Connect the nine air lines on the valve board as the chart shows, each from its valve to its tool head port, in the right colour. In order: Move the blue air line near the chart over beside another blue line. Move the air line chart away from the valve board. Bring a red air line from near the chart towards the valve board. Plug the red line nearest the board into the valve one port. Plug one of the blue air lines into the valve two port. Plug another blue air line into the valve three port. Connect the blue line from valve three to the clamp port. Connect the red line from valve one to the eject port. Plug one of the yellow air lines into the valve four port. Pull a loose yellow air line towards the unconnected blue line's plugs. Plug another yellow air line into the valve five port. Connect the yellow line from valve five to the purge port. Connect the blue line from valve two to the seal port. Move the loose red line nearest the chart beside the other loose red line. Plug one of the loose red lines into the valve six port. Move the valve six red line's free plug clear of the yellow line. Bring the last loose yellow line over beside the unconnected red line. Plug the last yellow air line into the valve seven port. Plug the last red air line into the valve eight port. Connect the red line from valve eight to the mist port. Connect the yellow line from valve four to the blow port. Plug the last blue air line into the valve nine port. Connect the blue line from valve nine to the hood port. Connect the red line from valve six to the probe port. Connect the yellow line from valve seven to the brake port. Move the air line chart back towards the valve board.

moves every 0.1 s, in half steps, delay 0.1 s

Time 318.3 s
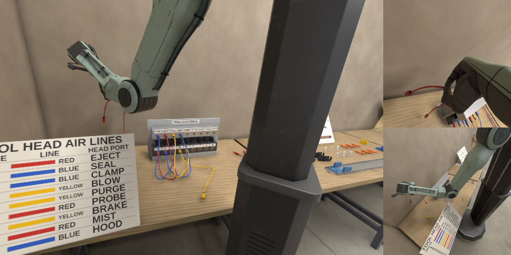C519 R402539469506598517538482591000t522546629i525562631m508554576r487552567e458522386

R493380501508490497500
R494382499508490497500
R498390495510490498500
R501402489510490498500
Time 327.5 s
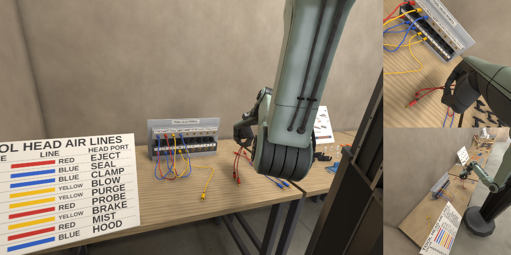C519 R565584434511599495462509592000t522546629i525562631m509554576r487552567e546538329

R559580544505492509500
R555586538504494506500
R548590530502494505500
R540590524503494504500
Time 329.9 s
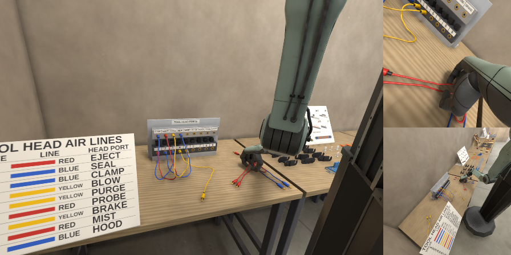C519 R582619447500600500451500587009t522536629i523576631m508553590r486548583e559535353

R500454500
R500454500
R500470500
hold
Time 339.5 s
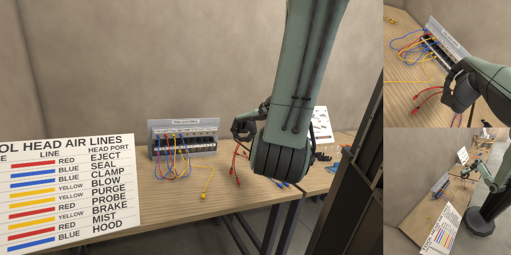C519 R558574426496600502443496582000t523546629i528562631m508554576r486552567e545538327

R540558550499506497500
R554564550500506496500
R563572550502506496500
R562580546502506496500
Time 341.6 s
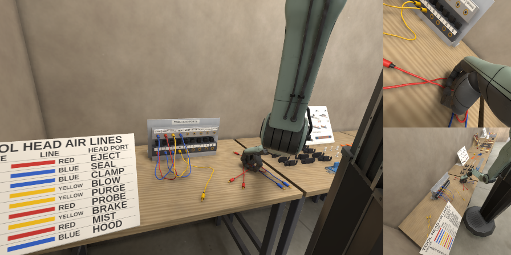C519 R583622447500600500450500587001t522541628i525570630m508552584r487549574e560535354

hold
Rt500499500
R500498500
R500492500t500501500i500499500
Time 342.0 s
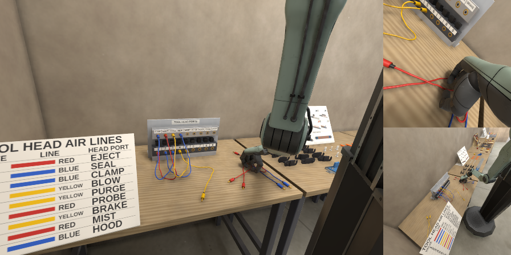C519 R583622447500600500450500587010t522536628i523577630m508553589r487548579e560535354

R498484499
R498470499
R500460500
R500454500
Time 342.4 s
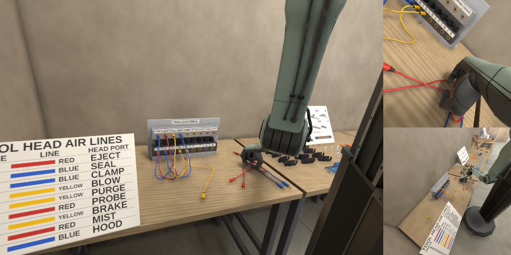C519 R582616447500600500450500587009t522537628i523576630m508553589r487548579e559535352

R500456500
R500474500
R500492500
hold
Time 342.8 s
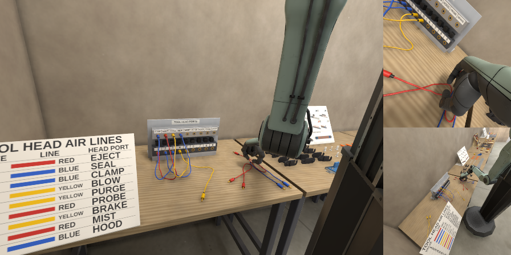C519 R582609447500600500450500587009t522537628i523576630m508553589r487548579e558536351

hold
R492500485497492501500
R482500467496482503500
R471502446495472506500
R462504426492462507500
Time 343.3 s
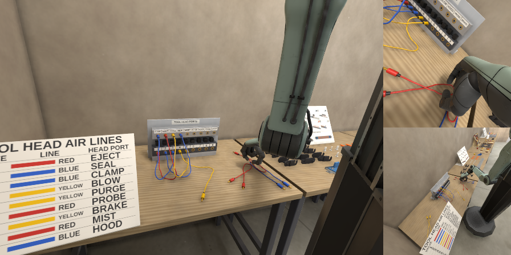C519 R581609443500600499445501583009t522537628i523576630m508553589r487548579e558536350

R457504415489454508500
R453504413489450510500
R458508422491452509500
R466512437491456509500
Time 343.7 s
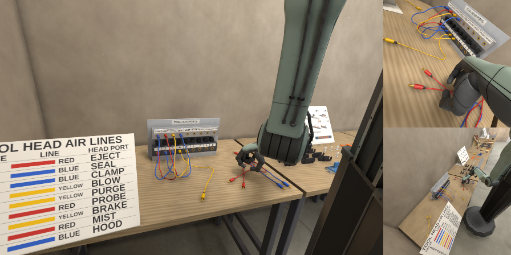C519 R571610425495600492420501561009t522537628i523576630m508553589r487548579e555537345

R478516458492466507500
R490516480494478504500
R495510493
hold
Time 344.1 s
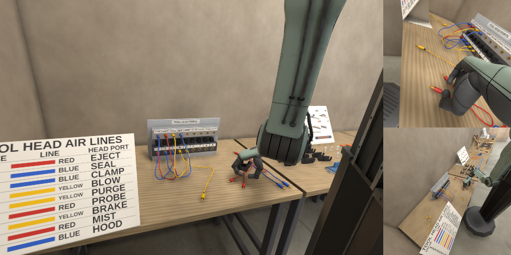C519 R566613415494599486408500538009t522537628i523576630m508553589r487548579e555537345

R500500500
hold
R501502498
R500514496500498500500
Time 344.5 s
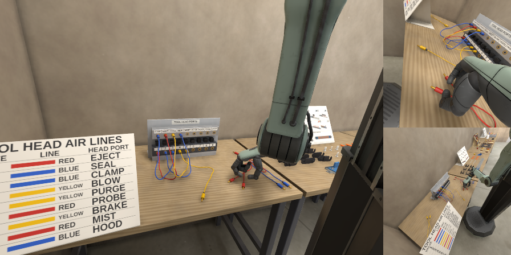C519 R565613415494599485407500537009t522537628i523576630m508553589r487548579e555537346

R498524490500496500500
R496530489
R497532492
R499530497
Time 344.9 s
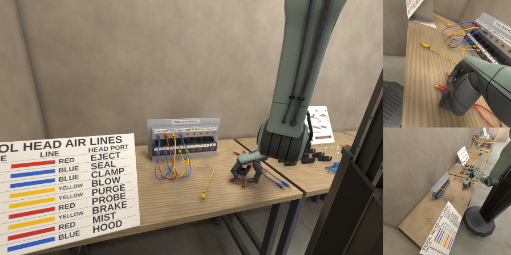C519 R565618413494599485407500536009t522537628i523576630m508553589r487548579e555537346

R500524500
R500514500
hold
hold
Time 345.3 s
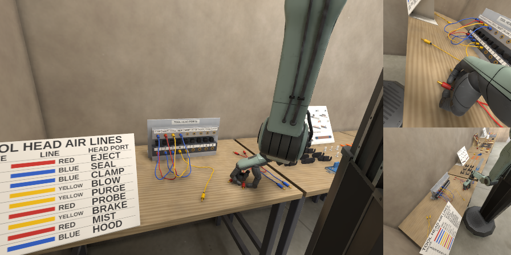C519 R565623413494599485407500536009t522537628i523576630m508553589r487548579e556537347

Ri500499500
Rt500503500i501495500
hold
Rt500503500i501495500
Rt500502500i500495500
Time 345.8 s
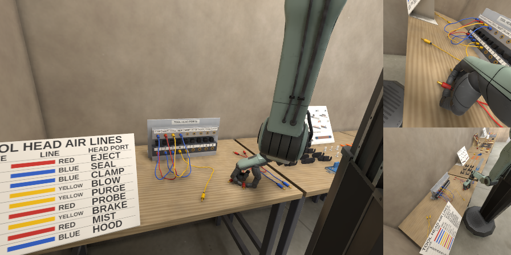C519 R565623413494599485407500536004t522539628i524572630m508553589r487548579e556537347

hold
Rt500498500i499500500
Rt500501499i500499499m500500499r500500499
Rt501503498i501497498m500499496r500500496
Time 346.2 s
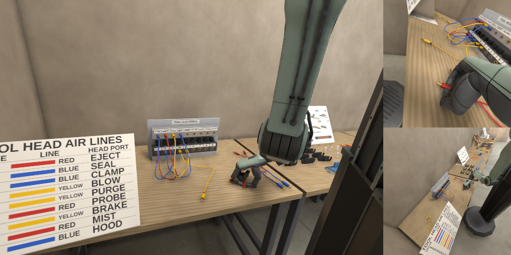C519 R565623413494599485407500536003t522539628i524570631m508553589r487548579e556537347

Rt501505498i501496498
Rm500500496r500500496
R500494500t500505499i501495498m500500496r500500497
R500488500m500500496r500500497
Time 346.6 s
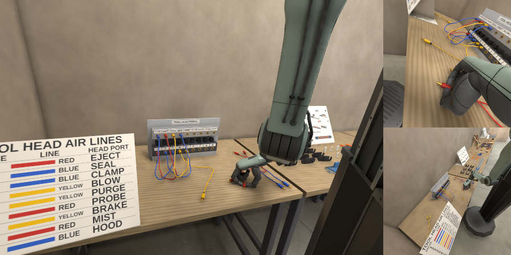C519 R565623413494599485407500536001t523541627i525569630m508552585r487548575e556537347

R500480500m500500496r500500497
R498474499t500505498i500494498m500500496r500501497
R498470499m500500496r500501497
R500470500
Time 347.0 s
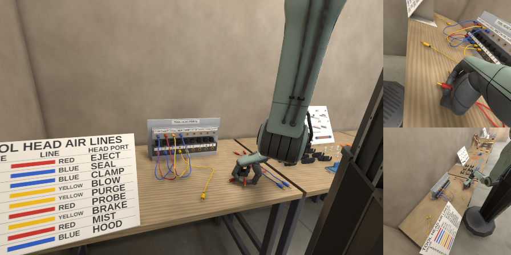C519 R565618413494599485407500536000t522541628i524568630m508552580r487549571e555537346

R502474501t501506498m500501497r500501497
R500480500
R500488500
Ri501494497m500501499r500502499
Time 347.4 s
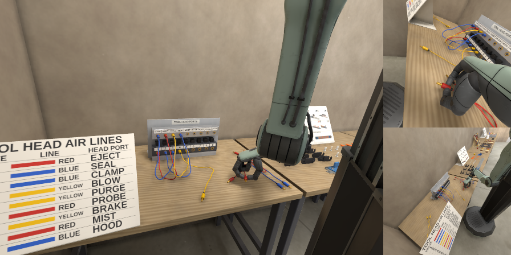C519 R565613413494599485407500536001t522541628i524568631m508553576r487550568e554537344

hold
hold
hold
R493472505500512491500
R485444513501526480500
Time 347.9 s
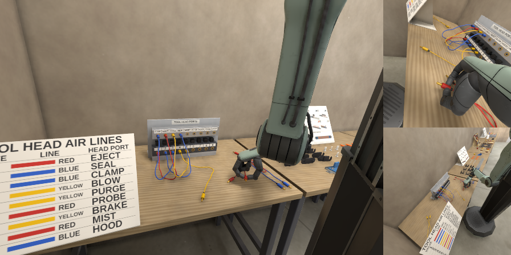C519 R565613413494599485407500536001t522541628i524568631m508554575r487552567e554537344

R481428513504532478500
R481420516504532478500
R482412518504534478500
R482406520506536478500
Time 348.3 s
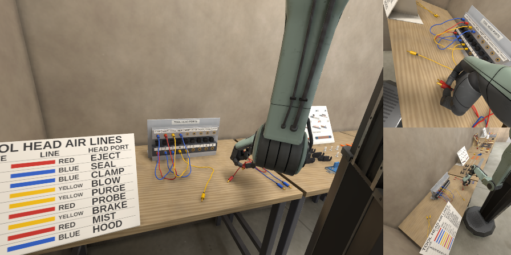C519 R562598416507599487418513556001t522541628i524568631m508554575r487552567e548538334

R478400518507538477500
R474396517510540474500
R470400512513538473500
R469412505512536475500
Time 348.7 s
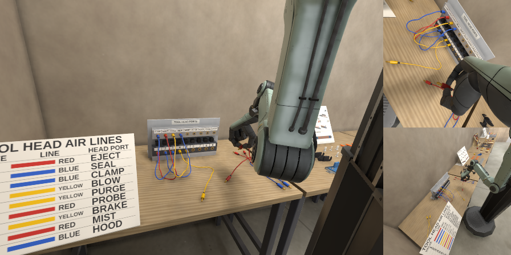C519 R558576420522597488441523578001t522541628i524568631m508554575r487552567e546538327

R468424502513532477500
R471430501514530480500
R471434500514530480500
R470438497516528481500
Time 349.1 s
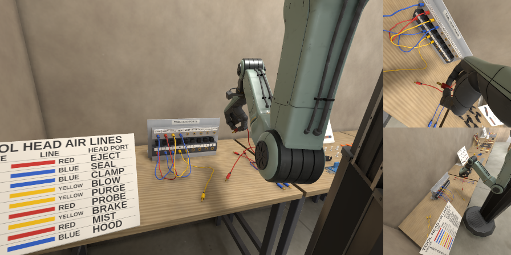C519 R552557421536593490468522592001t522541628i524568631m508554575r487552567e548538325

R470436497518528480500
R473434500519528478500
R477432502522530477500
R479424503528530478500
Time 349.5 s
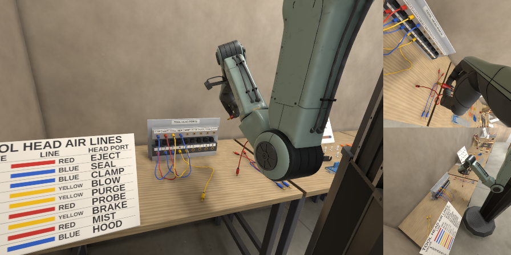C519 R546543421548587494492511599001t522541628i524568631m508554575r487552567e549538330

R479416503534530481500
R479420499536530484500
R481432493536526486500
R479450488535520492500
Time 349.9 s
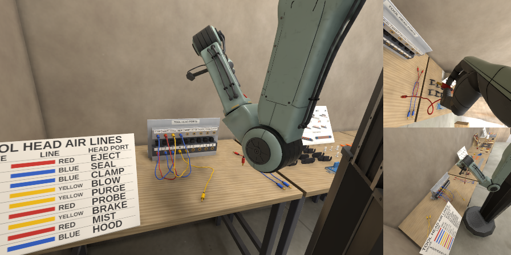C519 R542525421559580503516485598001t522541628i524568631m508554575r487552567e544538337

R476466484532516498500
R475480479532512502500
R473492474531508506500
R470500470529504509500
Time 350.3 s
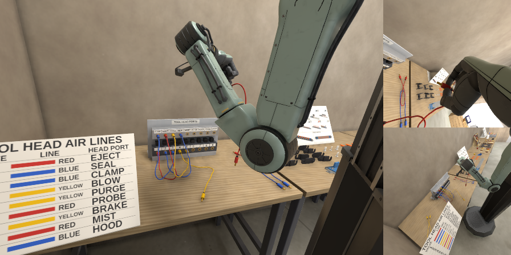C519 R536516418562577517527459587001t522541628i524568631m508554575r487552567e544538336

R468506469527500513500
R468510469526498515500
R469514472523498518500
R472518475518498522500
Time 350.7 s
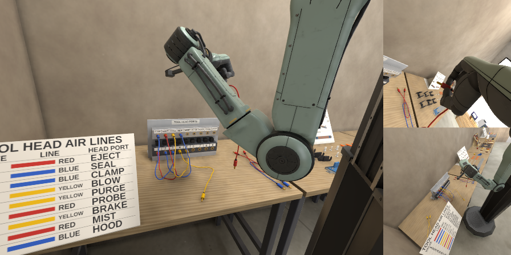C519 R529516412555577534533443575001t522541628i524568631m508554575r487552567e551538331

R474520481515498525500
R477524489508500524500
R480526499503502526500
R482526514500502529500
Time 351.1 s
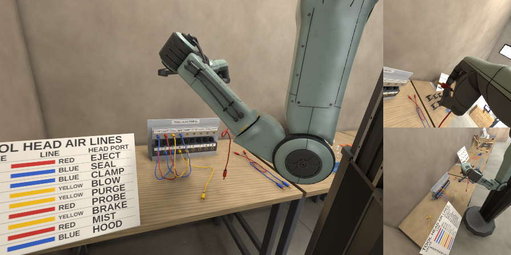C519 R522520408540580544543441568001t522541628i524568631m508554575r487552567e556538329

R484524528497504530500
R483526545492504530500
R480528564490506531500
R479532581486506529500
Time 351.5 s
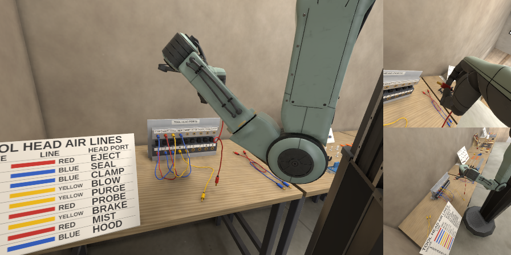C519 R518526414523588542557453568001t522541628i524568631m508554575r487552567e553538330

R476538593484506528500
R475546599485506526500
R477552600486506524500
R481560595484506524500
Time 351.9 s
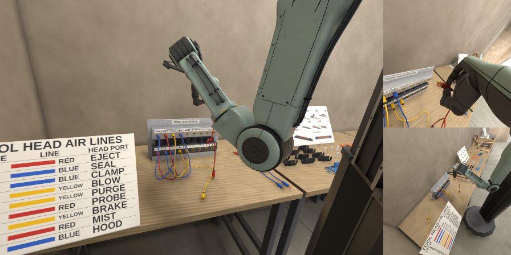C519 R512536433505595530568475569001t522541628i524568631m508554575r487552567e541538340

R485570586485504522500
R492578567487504518500
R500584547486504515500
R511586523487502514500
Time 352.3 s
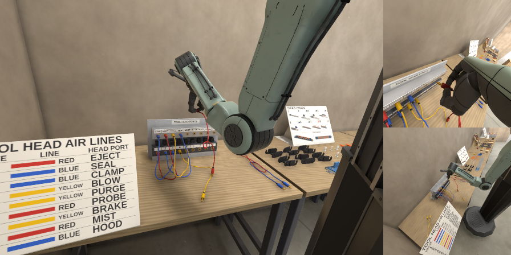C519 R508551451490598518574495567001t522541628i524568631m508554575r487552567e535536352

R521584501488502512500
R524572487489504510500
R522562482489504508500
R517544484491502509500
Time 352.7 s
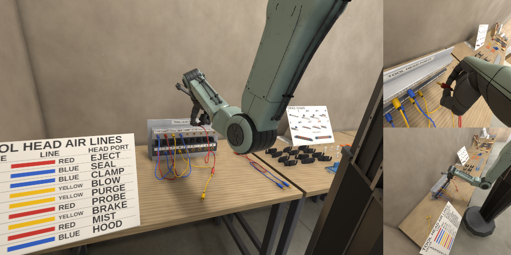C519 R511569453481598508576509565001t522541628i524568631m508554575r487552567e538536351

R515530487492502507500
R508514493496502505500
hold
hold
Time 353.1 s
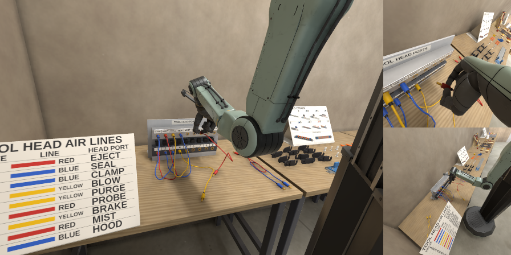C519 R514577450476597503576517563001t522541628i524568631m508554575r487552567e541537349

hold
Rt500505498i501494496
hold
hold
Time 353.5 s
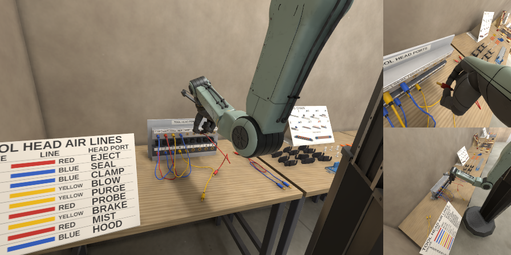C519 R514576450476597503576517563001t522541628i524568631m508554575r487552567e541537349

R501500498
R500502500
R504514506496504503500
R506530512495510506500
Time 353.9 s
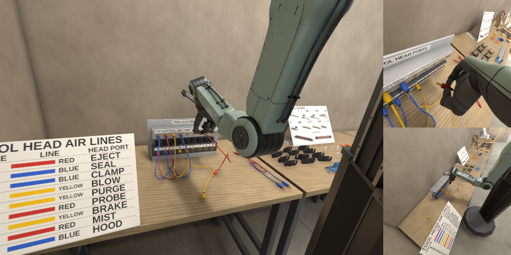C519 R514577450476597503576517563001t522541628i525568630m508554575r487552567e541537349

R508550520490518511500
R512568526489526514500
R510580529488530516500
R508586530485532517500
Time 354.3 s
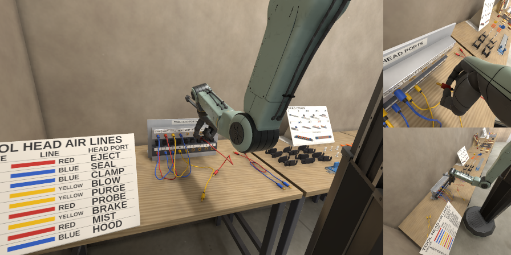C519 R515587454468595500582528551001t522541628i525568630m508554575r487552567e540536354

R494586526484532519500
R480580519487530518500
R476560513490526515500
R479540512492520512500
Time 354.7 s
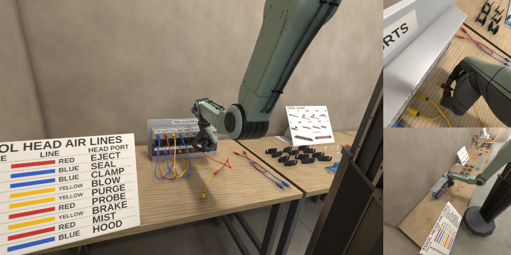C519 R513606459455589498586544526001t522541628i525568630m508554575r487552567e538532366

R485520513495512506500
R492506512
R496500509
hold
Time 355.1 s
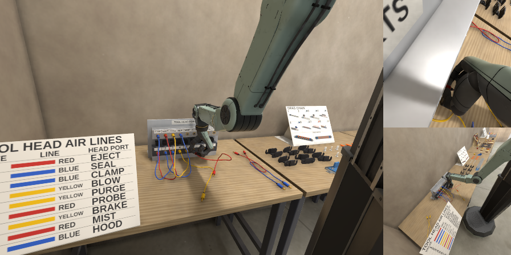C519 R510612462449586499585550515001t522541628i525568630m508554575r487552567e536529373

R500498500
hold
hold
hold
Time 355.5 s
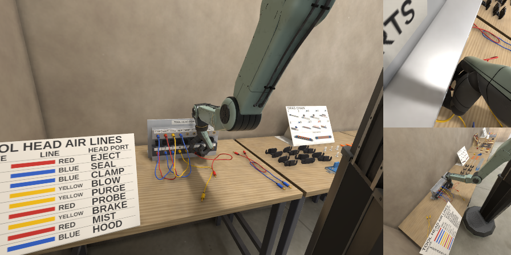C519 R510612462449586499585550515001t522541628i525568630m508554575r487552567e536529373

R498500504
R499500506502500501500
R498500508
R497500505t502505498i501494497
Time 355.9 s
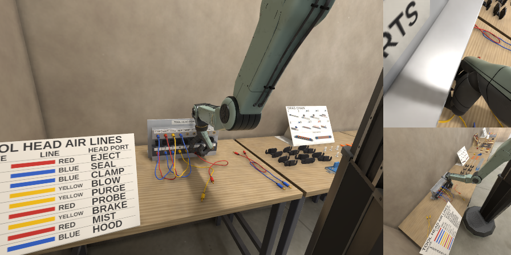C519 R509612463449586499585550516001t522541628i525568630m508554575r487552567e536529374

R497498505
R497500505
hold
hold
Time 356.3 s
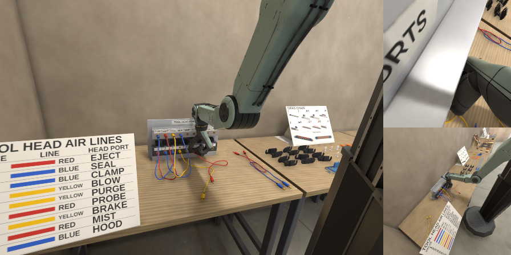C519 R509612465449586499585550516001t523541628i525568630m508554575r487552567e536528375

hold
hold
R498500504500498500500t501507497i501493496m500500501r500499501
R497498505502496501500t502514494i503487493m500499502r500499502
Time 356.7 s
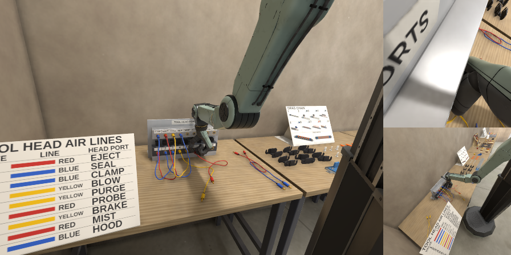C519 R509612465449586499585550516001t523541628i525568630m508554575r487552567e535528375

R497498507502496501500t503519490i504482489r500499501
R496498509502496501500m500500501
R495496511504496500500t502518491i502480488m500501499r500501499
R495498511504496500500t503518491i504481488
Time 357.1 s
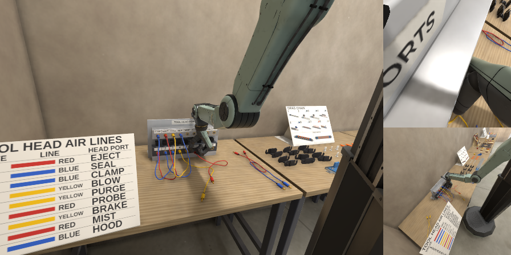C519 R509612466449586499584551519000t523543628i525568630m508553577r487551568e535528376

R496498509
R495496511
R493496510
R492496512
